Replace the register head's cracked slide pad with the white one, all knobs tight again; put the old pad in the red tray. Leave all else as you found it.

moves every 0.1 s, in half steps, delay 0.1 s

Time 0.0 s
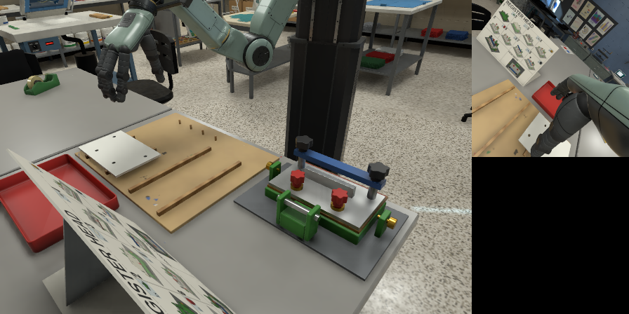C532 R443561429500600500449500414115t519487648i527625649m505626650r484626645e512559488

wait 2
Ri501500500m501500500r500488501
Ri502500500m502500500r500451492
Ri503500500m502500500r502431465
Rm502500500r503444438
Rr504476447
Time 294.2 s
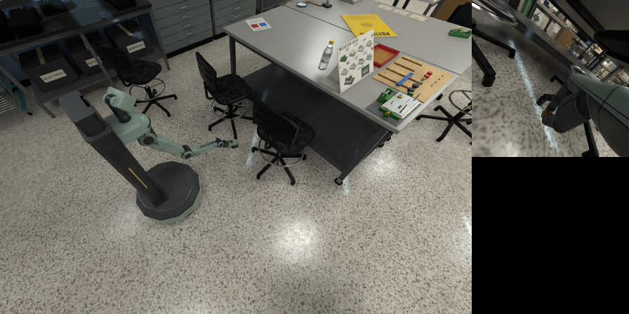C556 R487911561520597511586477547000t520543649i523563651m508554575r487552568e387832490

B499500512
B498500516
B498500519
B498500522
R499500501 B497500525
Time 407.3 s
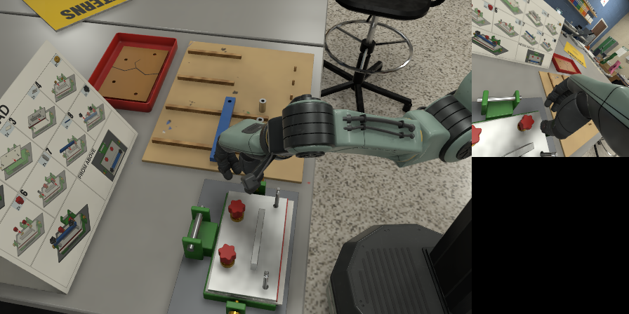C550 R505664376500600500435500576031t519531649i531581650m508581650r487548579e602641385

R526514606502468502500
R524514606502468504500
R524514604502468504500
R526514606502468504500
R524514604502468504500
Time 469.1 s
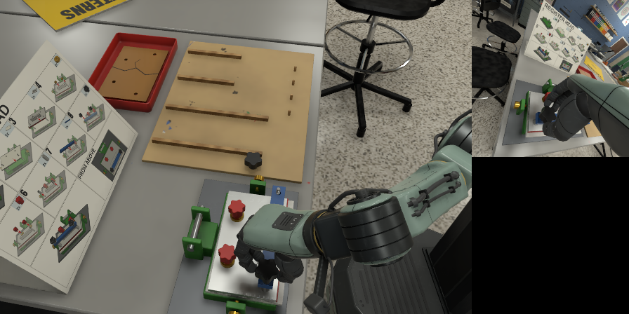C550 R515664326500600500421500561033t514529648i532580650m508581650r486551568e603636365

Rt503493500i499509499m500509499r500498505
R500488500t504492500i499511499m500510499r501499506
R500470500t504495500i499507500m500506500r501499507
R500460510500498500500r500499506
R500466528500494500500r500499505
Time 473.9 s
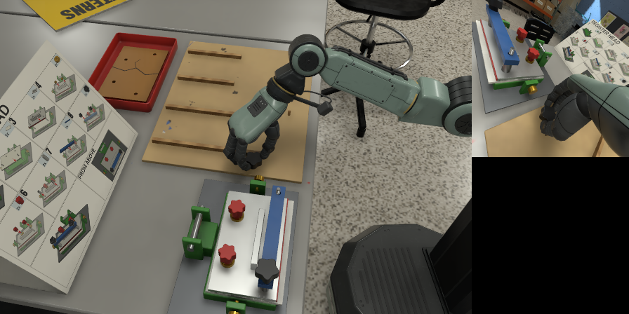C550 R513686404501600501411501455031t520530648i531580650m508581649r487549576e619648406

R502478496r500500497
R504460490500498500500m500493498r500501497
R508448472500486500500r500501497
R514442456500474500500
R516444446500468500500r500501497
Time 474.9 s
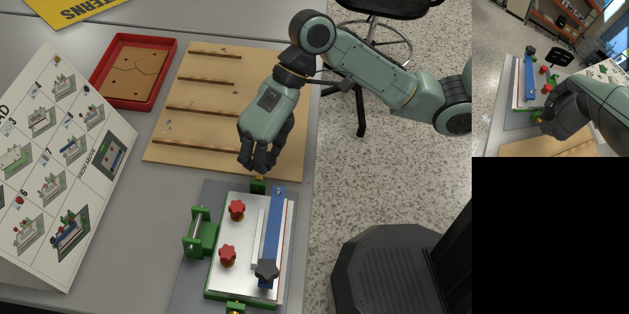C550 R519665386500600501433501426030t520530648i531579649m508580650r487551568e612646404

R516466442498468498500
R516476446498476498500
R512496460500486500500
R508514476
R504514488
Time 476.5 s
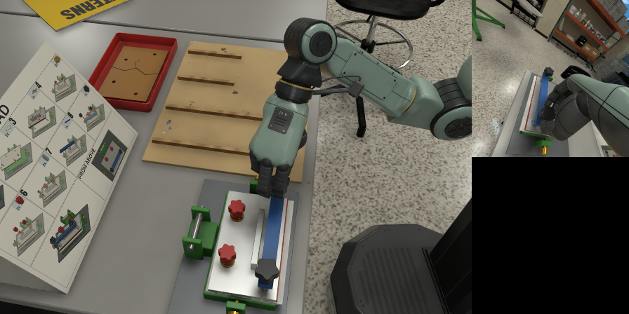C550 R523662370500600500454500411030t520530648i531579649m508580650r487552567e608645400

R502510500
hold
R500502500
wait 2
R500504500
R500506500500506498500
R500506500500536498500
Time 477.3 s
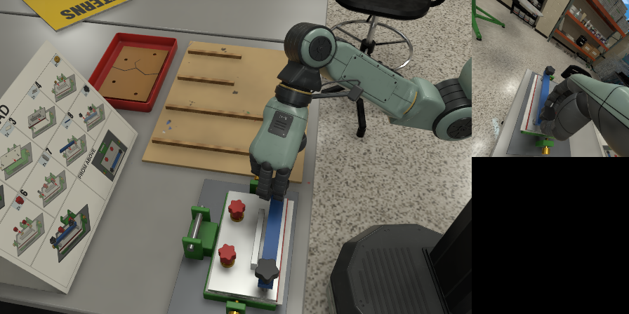C550 R523664370500600500453500412030t520530648i531579649m508580650r487552567e610645400

R500506500500568500500
R500506500500580500500
R500506500500578500500
R500506500500576502500
R500506500500574502500
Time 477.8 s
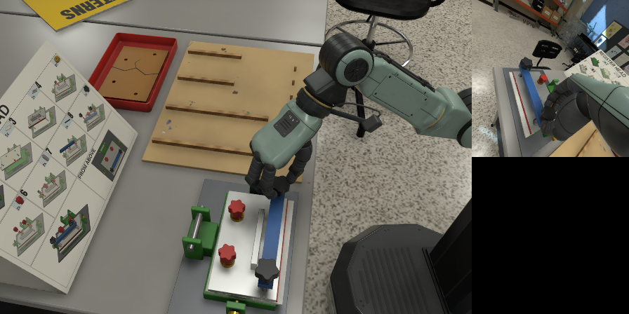C550 R523664370501600500410501456030t519530648i531579649m508580649r487552567e621648398

R500506500500574500500
R500506500502574500500
R500504500502564500500
R500498500500536500500
R500492500500512500500
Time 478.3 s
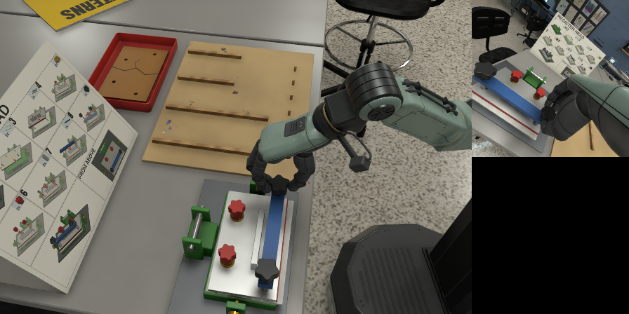C550 R523664370500600499402500518030t519530648i531579649m508580650r487552567e625649394

R500488500
R500486500
R500486500
hold
hold
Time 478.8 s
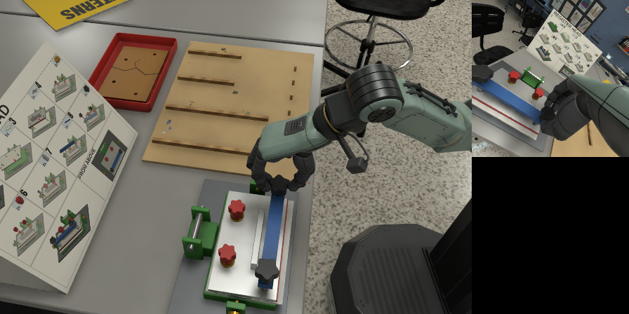C550 R523663370500600500402500520030t519530648i531579649m508581650r487552567e624649394

hold
Rt501515497m499491497
hold
R502494502t501510498i500496499m500494498
R502500502t500502499i500499500m501499499
R498504502t500500499i499500500m501500500
R486502504i500501500
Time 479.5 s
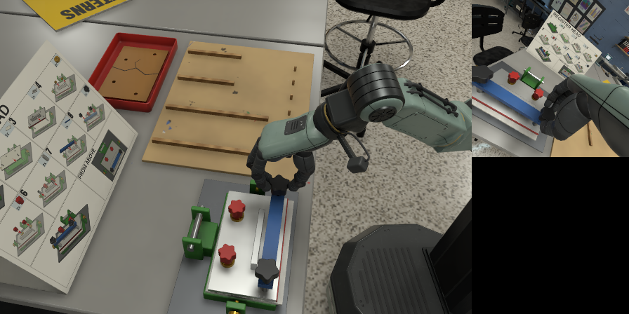C550 R523663370500600499402500520032t520529648i531579650m508581650r487552567e624649394

R474500502500498498500t500501500i500501500m500501500
R472500488500494498500t500503500i500502500m500502500
R470500476500492500500t501505499i500504500m500504500
R462502480500490502500t502508499i500506500m500507500r500499503
R460502492500490500500t501510499m500505500r500499506
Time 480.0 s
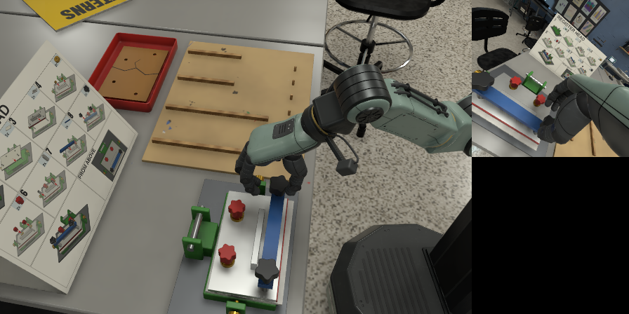C550 R516663366500600499401500514049t522516649i531584650m509585650r487551568e617647392

R462502510500490500500t498512499i500503501r500499506
R470504526500488500500t497510499r500499507
R486504534500488500500t494507499i500501500r500499506
R498504534500490500500t493502499r500499504
R502504522t494498500r500499502
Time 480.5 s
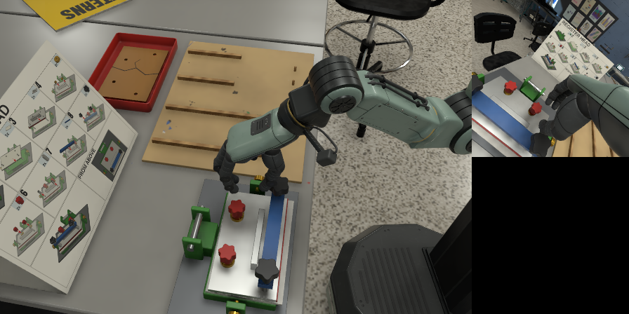C550 R509662370500600499400500506037t522531648i531587650m509588650r487549578e613646392

R504504506t497496501r500499501
Rt501495501
Rt502494501
R506502504500498500500t503493501
R516502512500494500500t503493501
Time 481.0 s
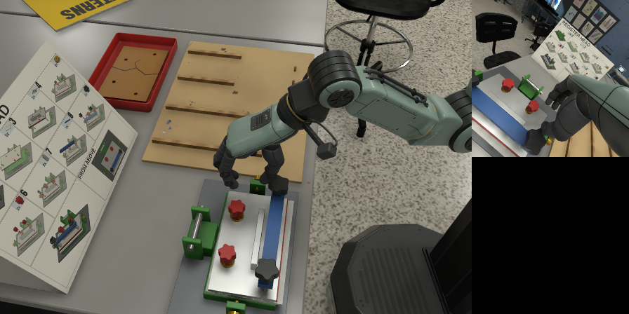C550 R509663372500600499400500504039t518529648i531588650m509588650r487548579e613646393

R528502516502490500500t502491501
R538504510502490500500t500489501
R544504496500490498500t501486502
R540504480500488498500t503485502
R530504464500488500500t507487502
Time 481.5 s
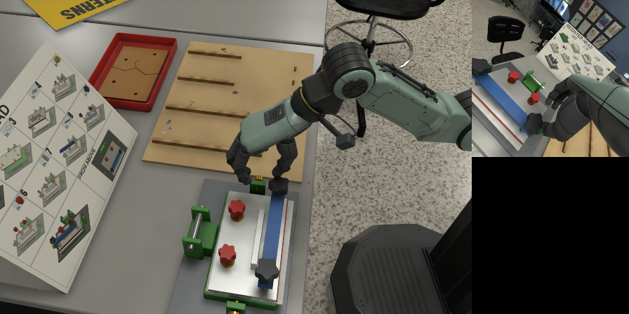C550 R517663374500600500400500495044t514525648i531588650m509588650r487548579e619648396

R514502456500490500500t508494501
R498502456498490498500t507500500
R482502464498490498500t505504500
R472500476500490500500t499507499
R466498490500490500500t497510499
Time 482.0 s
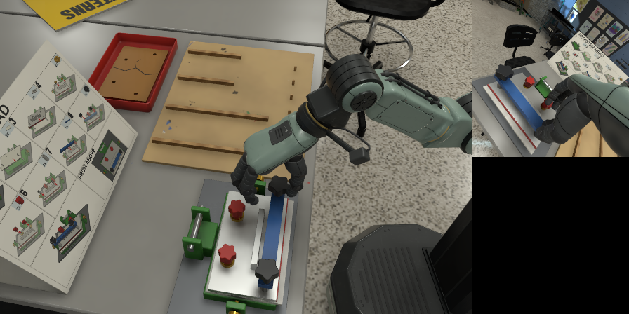C550 R517663364500600500401500484053t524515649i531588650m509588650r487548579e619648394

R466500502500490500500t496510499
R468500518500490502500t494511499
R476500532500488502500t491509499
R492500542500488500500t489505499
R510500540498488500500t491499500
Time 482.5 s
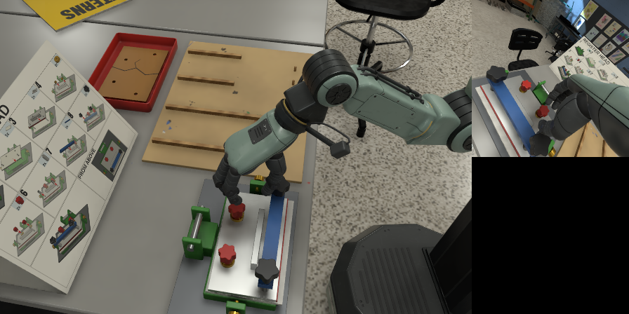C550 R510663366500600500403500475038t522531648i531588650m509588650r487548579e612646394

R526502530500488500500t494495500
R536502516500488500500t496493501
R538500500500490500500t500493501
R536502488500490500500t503491501
R530502472500488498500t506491501
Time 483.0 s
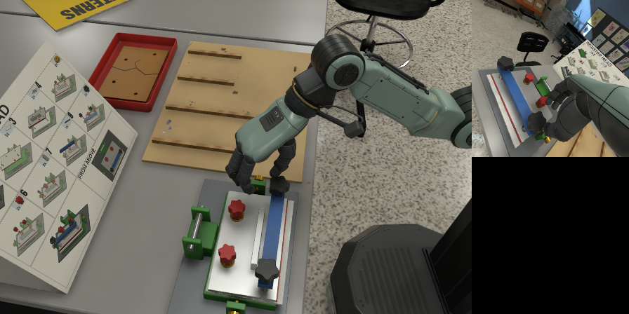C550 R517663372500600500406500465040t510528647i531588650m509588650r487548579e617647397

R522502462500490498500t510495501
R506500456500490500500t512500501
R490500456500490500500t511505501
R474500466500490500500t509510500
R464502482498490500500t504512500
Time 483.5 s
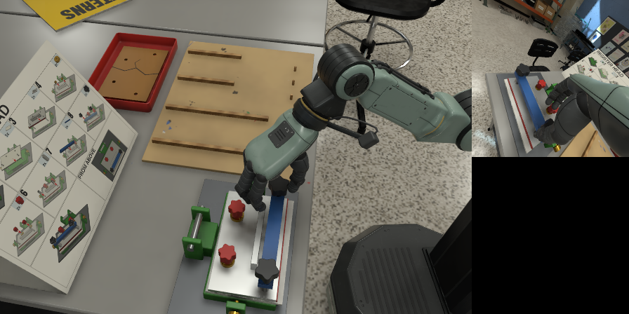C550 R518663361500600501411501454052t524516649i531588650m509588650r487548579e616647395

R462500500498490500500t500511500
R466500514500490500500t497509499
R476500526500490502500t493505499
R488500534500488502500t492501500
R504500536500488500500t491497500
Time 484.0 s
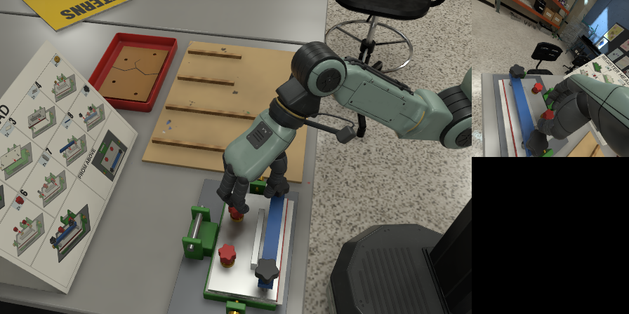C550 R511663364500600500416500446036t524533648i531588650m509588650r487548579e609645396

R520502534500490500500t493493501
R534504524500490500500t495490501
R542504510500488498500t498487502
R542502492500488498500t502486502
R538502476500490498500t507488502
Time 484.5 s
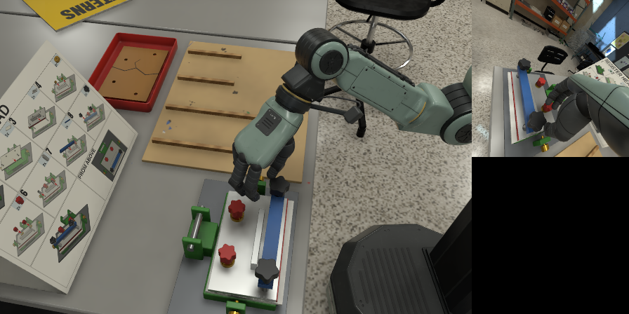C550 R518663369500600500422500437045t510524648i531588650m509588650r487548579e614647398

R526502464500490500500t510494501
R514502462500492500500t511501501
R506502476t509506500
Rt506510500
Rt503510499
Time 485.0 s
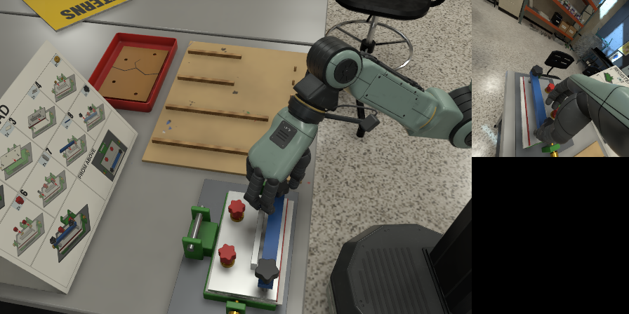C550 R522663363500600501426500433053t522515649i531588650m509588650r487548579e616647397

Rt501510499
Rt499510499
R496500494t498510499
R494498490500498500500t497509499
R492498490t496508499
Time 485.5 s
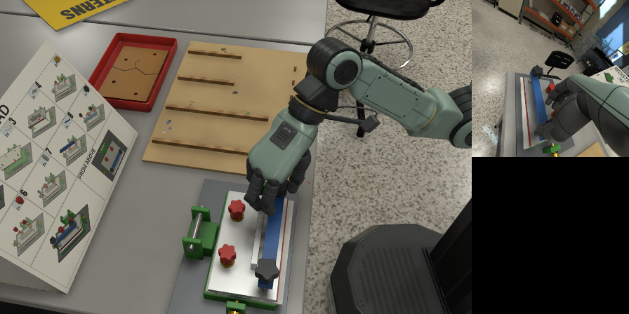C550 R522663362500600500426500432045t524523649i531588650m509588650r487548579e616647397

R492500492t495507499
R490498492t494507499
R488498492t493506499
R488498494t493504499
R486498496500500500500
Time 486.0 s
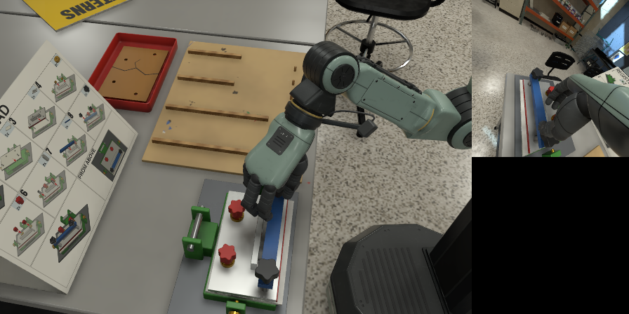C550 R521663359500600500426500432040t523528649i531588650m509588650r487548579e614646396

R486500498t493501499
R486500500t493499499
R486500502t493497500
R486500502t493496500
R486500504t493495500
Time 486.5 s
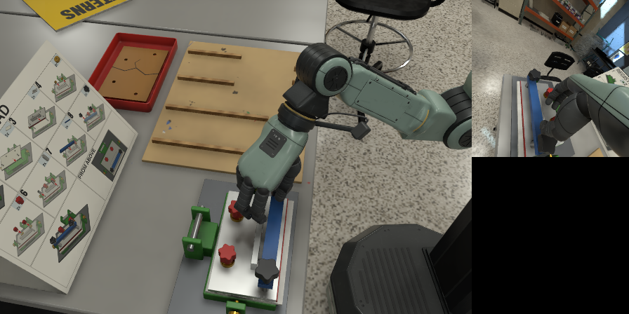C550 R517663358501600500426501433039t520530648i531588650m509588650r487548579e611645395

R486500506t493494500
R486500508t494493500
R488500510t494493501
R490500512t495492501
R492502512t495492501
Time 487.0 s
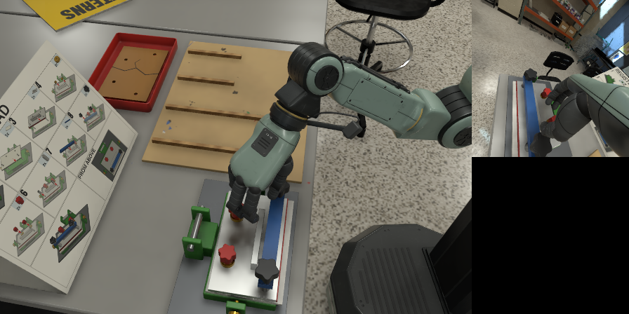C550 R514663359501600500426500433040t518528648i531588650m509588650r487548579e609645395

R492502514t495491501
R492502514t496490501
R494502516t496489501
R496502518
R498504518t497489500
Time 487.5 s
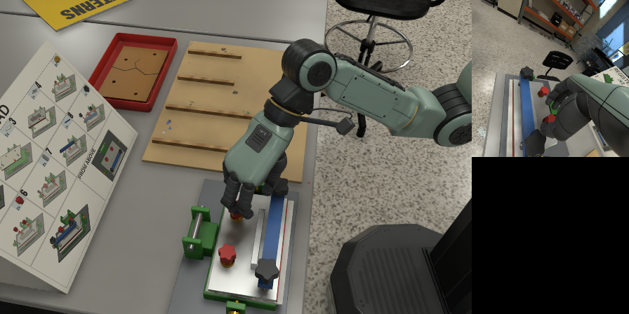C550 R512663361500600500426500433041t518528649i531588650m509588650r487548579e607644396

R500504516t497488500
R502500500500500500500t498487500
Rt498486501
Rt500487501
Rt502488501
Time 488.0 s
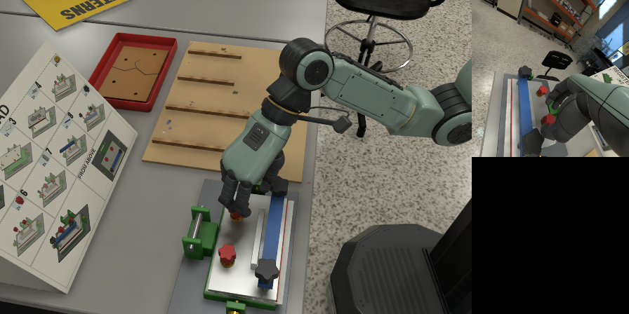C550 R511663361500600500426500433044t516525648i531588650m509588650r487548579e606644396

hold
Rt503489501
R506502504t504487501i500502500m500502500
R498506502t505484501i500504500m500504500
R492510504502500498500t505483500
R494510522t504485500
R502508546t503486500
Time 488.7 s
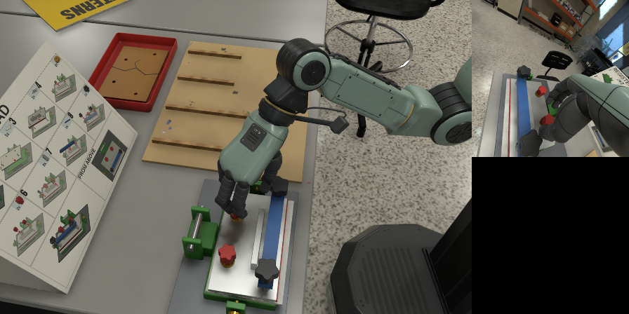C550 R509663361500600500427500432052t519520649i531591650m509591650r487548579e605643396

R520506554t500486500
R538504550
R548498532t500498500
R550500512t498509500
R546504492t498512500
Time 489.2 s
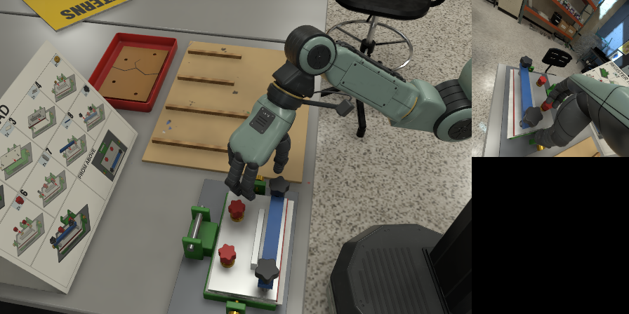C550 R516664372500600500426500432065t521508649i531591650m509592650r487548579e611646399

R540506484t499510500
R524504488
hold
R500500500
hold
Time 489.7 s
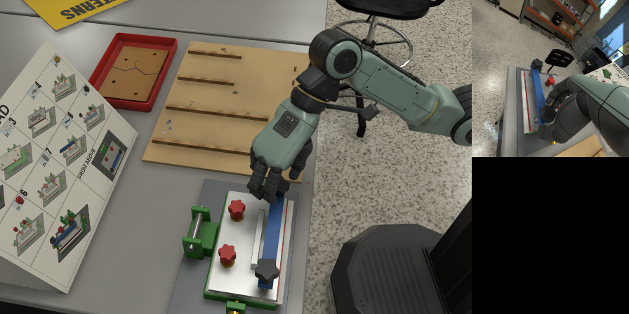C550 R524665370500600500426500432053t520520649i531591650m509592650r487548579e618648399

Ri500499500m500498500
R498500498t500504500i500495500m500494500
R496498496t500507500i500492500m500491500
R496498496t500510500i500490500m500490500
Rt500511500
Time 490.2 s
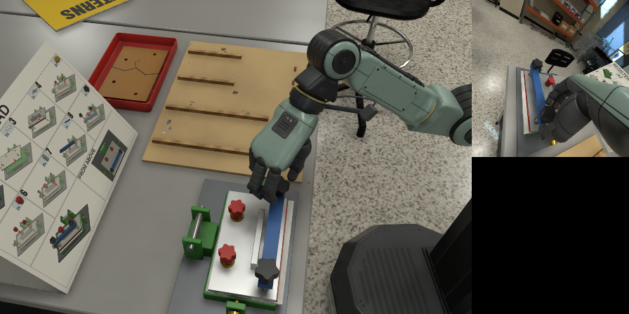C550 R523665370501600500426501432040t520525649i531585650m509584650r487548579e618648399

Rt500505500i500495500m500499499
Rt500503499i500498500m499496499
Rt501517495i499492497m499490496r500500498
R500500500498504500500t502529491i498486496m499484494r500500496
R500500500498522500500t503529491i498486496
R500498500500544502500t503529491i498485496m500485495r500500496
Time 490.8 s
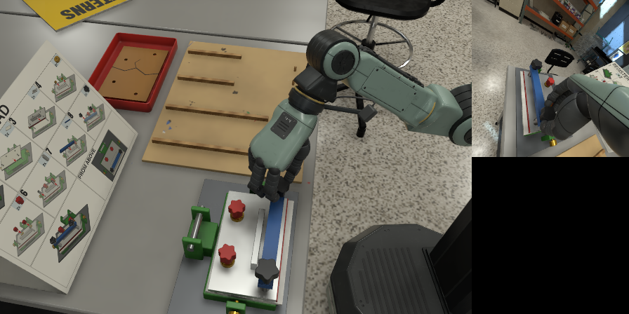C550 R523665370501600500426500433030t519531648i531580650m508580650r487548577e618648399

R500498500502556502500t505533489i498484495m499483494r500500497
R498500500500560500500t509534488m499482493r500500497
R498500502500560500500i497485495r500501497
R498498502502560500500t512534488r500501497
R500500500502560500500
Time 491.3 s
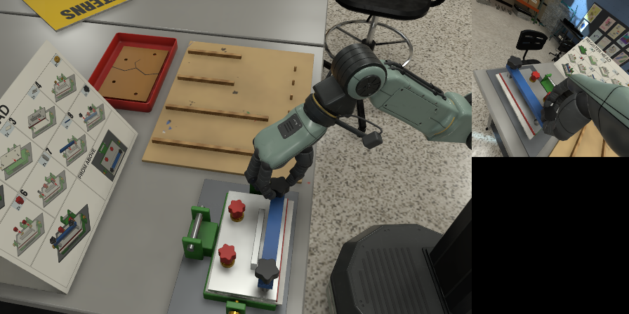C550 R523665369500600499403500477028t515531648i532578649m508580650r487549572e625649397

R500500502500560500500t514533489r500501497
R500498504500560500500t517531490i497488496
R500500504500560500500t519530491m498482493r500501498
R500500504502562500500t520528492i497489497m498482493r500502499
R500500502502562498500t520527492m499483494
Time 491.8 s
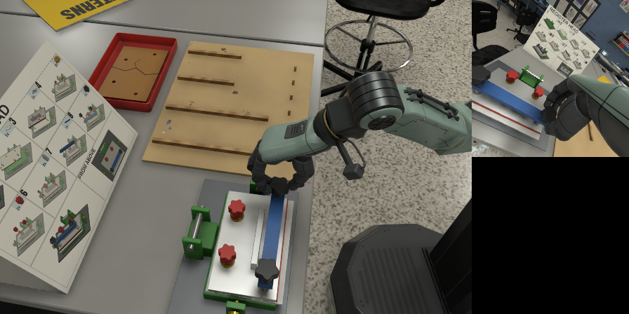C550 R523665369499600499407500536028t511532648i532577649m508581650r487551568e622648392

R502500504500562498500t515526492i497491497
R504500506500560498500i497493498m498482493
R506500508502540498500t515525492i497494498m498482493
R506500508502518498500t514526492m498480492
Rt515527492i497493498m498479492
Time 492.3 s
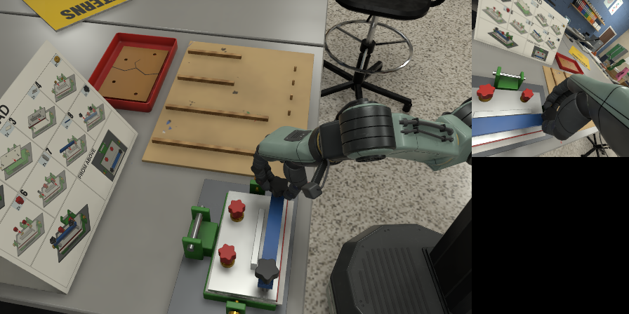C550 R522665368499600500430499571028t516532648i531575649m509584651r487552567e616646386

Rt501527491i498491497m498480493
R504498504500500500500t493524491i498490496m499480492
hold
Ri499492497m499480492
R506498506
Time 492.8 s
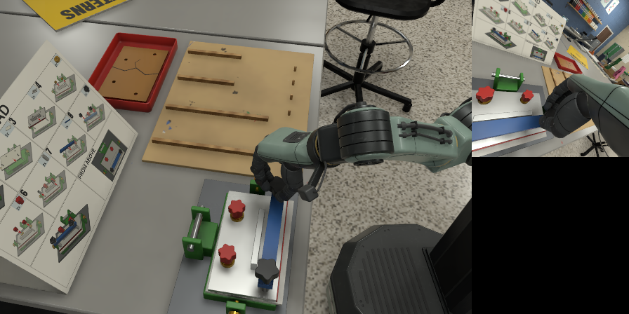C550 R522665368498600500431498572021t526537647i530572648m508582651r487552567e615646386

Rt495522492i499493498m499482493
R508498508t498510497i499497499m500491497
R512500512498504496500t501500500i500501500m501500500
R512500512t500499500
Ri499501500m499500500
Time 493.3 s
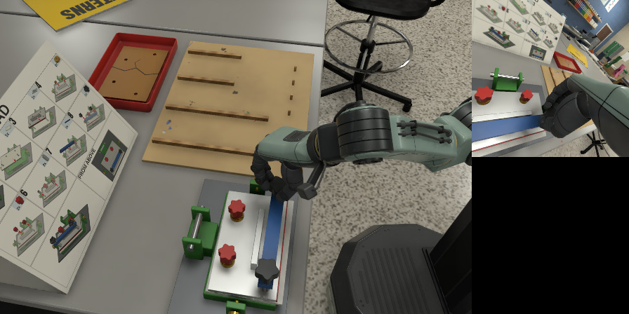C550 R522665368499600499432500574024t528536648i531573648m509584651r487552567e615646386

Rt498500500m499500500
Rt498499500i499501500m500501500
Rt497494500i499507500m500505499r500499502
Rt493488500i499514500m500508498r500498506
R508502506500478498500t491485500i499517500m500508499r500499506
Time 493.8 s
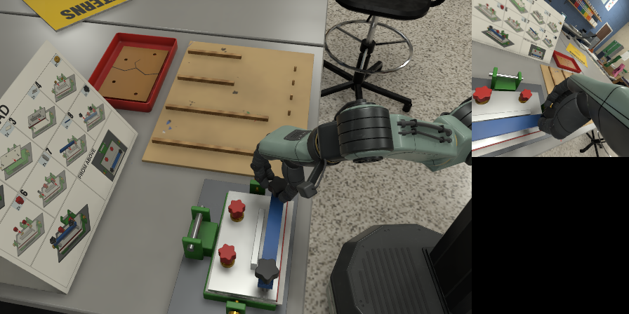C550 R523665369499600500433500574034t527531648i531580649m508588651r487551569e615646386

R502502502500446498500t492488500i500511501m500503500r500499507
R500500500500428500500t497496500i500503501m500499500r500499506
R500500500500424500500t500501501r500498505
R500500500500424500500t501503501
R500500500498424502500
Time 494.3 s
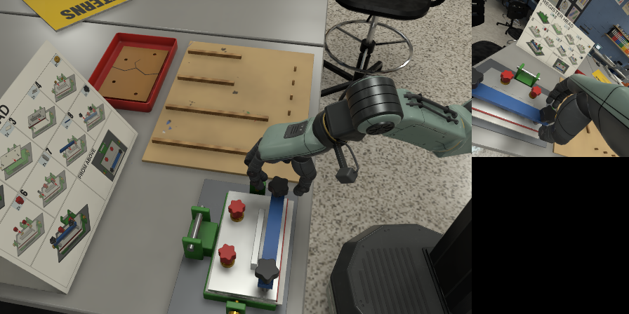C550 R523665370501600501402501520053t519520649i530592650m508592650r487548579e624649394

R500500500498426502500
R500500500498428500500
R500498500498446500500
R500498500498476502500
R500500498
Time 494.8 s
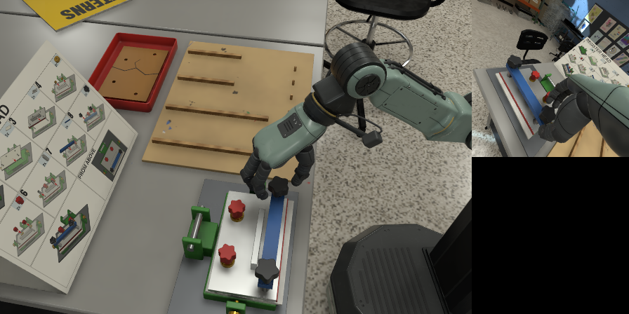C550 R523665370500600500405500469052t519521649i530592650m508592650r487548579e624649397

hold
hold
hold
hold
R496500500
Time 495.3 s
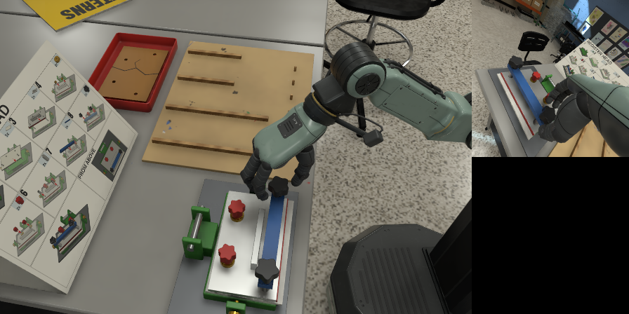C550 R523665370500600500405500468052t519521649i530592650m508592650r487548579e624649397

R494500500500500498500t500502500i500498500m500498500
Rt500505500i500495500m500495500
Rt500508500i500492500m500492500
Rt500510500i500490500m500490500
Rt500507500i500490500m500494500
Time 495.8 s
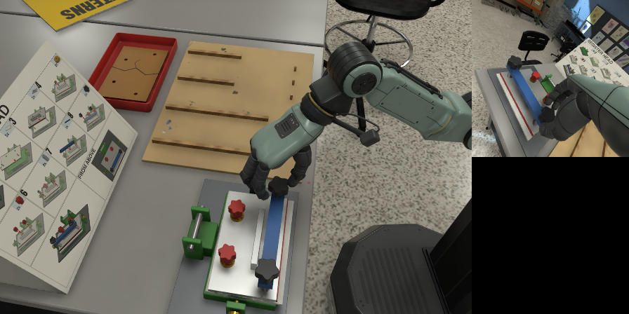C550 R523665370501600500405501468037t519527649i530583650m508583650r487548579e623649397

Rt501507498i500499499m500499499r500500499
Rt502519495i499496498m500496497r500501497
Rt503531490i498490496m499490495r500500496
R496498500500504502500t503532489i499488496m499489495r500500496
R496498500500522502500t503534488i499485496m499486495r500500497
